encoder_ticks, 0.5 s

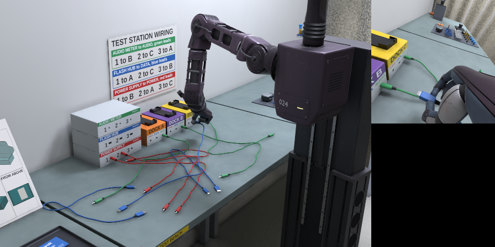R joints 12 107 -91 112 62 -54 -144, 11 -554 923, 2 -39 -92, -100 -1 -2, 3, tips 15 27 91, 16 48 92, 6 37 55, -8 35 49, -18 35 44. Torso joints 771. Base. Camera 1203 818 1642, -59 -72 -37, -77 63 1
2183,3264,1009,3323,2751,1438,408,3,15,27,91,16,48,92,6,37,55,-8,35,49,-18,35,44,771,0,0,2048

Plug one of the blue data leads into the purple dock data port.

2167,3192,1013,3184,2725,1483,321,0,16,32,89,16,43,90,6,37,54,-8,35,49,-18,35,44,771,0,0,2048
